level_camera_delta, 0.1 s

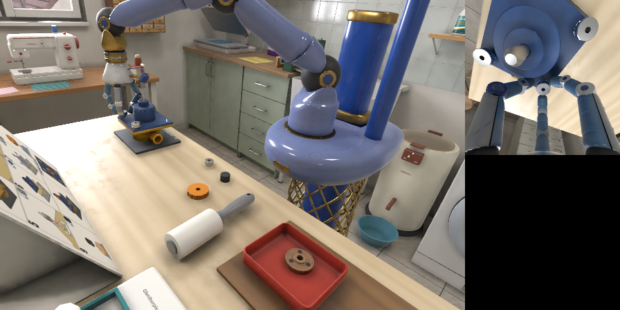R -324 321 839, 0 100 0, -75 0 -66, 31, tips 0 -23 146, 20 12 147, -21 12 146. Base. Camera 410, 3 48 88, 100 -6 0

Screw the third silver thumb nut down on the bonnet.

R499499500500481500501t500500500i500500500m500499500 B500500500
